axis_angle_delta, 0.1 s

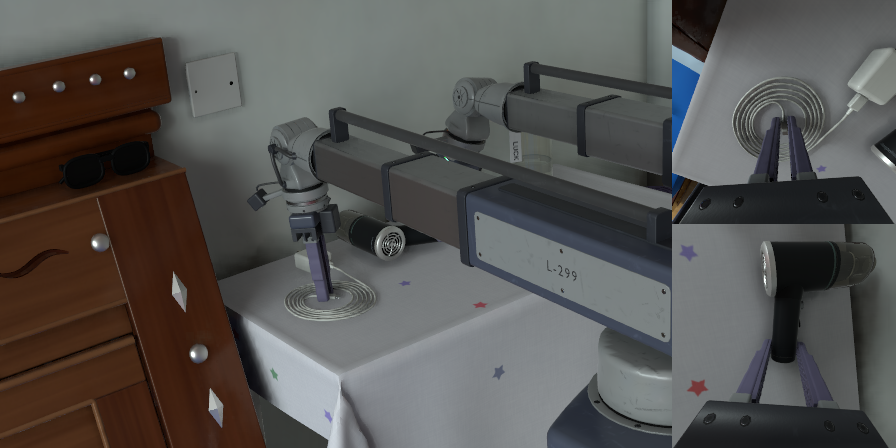R 785 -141 27, 27 20 -94, 94 -27 21, 36. L 739 121 14, -6 -5 -100, 64 -77 0, 10. Camera -533 888 678, 79 -50 -35, -56 -82 -10

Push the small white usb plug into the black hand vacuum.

right position: 0.0 0.0 0.0; rotation: -0.39 0.19 0.90 0.1; gripper: 3.3
left position: 0.0 0.0 0.0; gripper: 0.8
